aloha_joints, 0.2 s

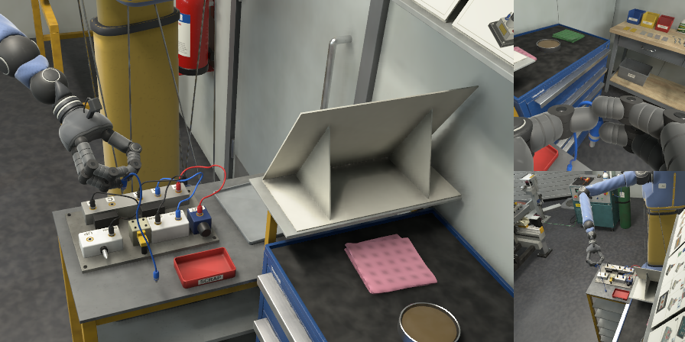R joints 63 77 -78 96 -12 -9 172, 937 -605 320, 88 18 -44, 23 -97 6, 0, tips 0 -13 160, 15 2 157, -15 11 161. Torso joints 908. Base. Camera 1937 -1088 1116, -63 52 -57, 60 80 6
[1.108, 1.341, -1.368, 1.668, -0.203, -0.149, 2.999, 0.00, 0.000, -0.013, 0.160, 0.015, 0.002, 0.157, -0.015, 0.011, 0.161, 0.908, 0.000, 0.000, 0.000]

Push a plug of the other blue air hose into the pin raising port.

[1.094, 1.345, -1.370, 1.662, -0.187, -0.140, 2.994, 0.00, 0.000, -0.003, 0.153, 0.015, 0.001, 0.156, -0.015, 0.000, 0.156, 0.908, 0.000, 0.000, 0.000]
